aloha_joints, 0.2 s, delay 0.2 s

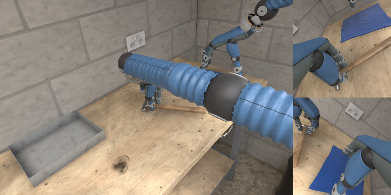R joints 152 -11 2 105 16 -10 -4, 734 -175 169, 0 0 -100, 100 0 0, 154, tips 26 -17 196, 37 167 199, 7 168 200, -22 168 194. L joints 97 6 46 22 -13 -63 -67, 920 117 50, 0 0 -100, -40 92 0, 18, tips 26 -52 198, 42 -96 200, 11 -95 200, -19 -68 90. Torso joints 243. Camera 309 712 649, 62 -56 -55, -71 -70 -9
[1.701, 0.096, 0.795, 0.388, -0.219, -1.104, -1.161, 0.11, 0.026, -0.052, 0.198, 0.042, -0.096, 0.200, 0.011, -0.095, 0.200, -0.019, -0.068, 0.090, 2.659, -0.192, 0.038, 1.836, 0.271, -0.168, -0.078, 1.00, 0.026, -0.017, 0.196, 0.037, 0.167, 0.199, 0.007, 0.168, 0.200, -0.022, 0.168, 0.194, 0.243]

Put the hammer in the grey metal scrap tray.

[1.754, 0.144, 0.785, 0.492, -0.220, -1.044, -1.118, 0.02, 0.030, -0.084, 0.187, 0.039, -0.080, 0.195, 0.010, -0.079, 0.193, -0.019, -0.067, 0.091, 2.660, -0.192, 0.038, 1.837, 0.271, -0.167, -0.078, 1.00, 0.026, -0.017, 0.196, 0.037, 0.167, 0.199, 0.007, 0.168, 0.200, -0.022, 0.168, 0.194, 0.243]
